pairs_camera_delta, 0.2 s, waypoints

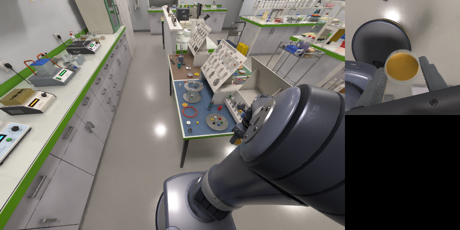R 314 116 556, 0 66 75, 91 -31 27, 53. Base. Head -6 49. Camera 751, 0 -66 -75

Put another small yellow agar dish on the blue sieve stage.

position x=+0 y=+0 z=+0 rotation rx=+0.0 ry=-0.1 rz=+0.1 grip=-4 | base forward=+0 left=+10 turn_left=+0.0
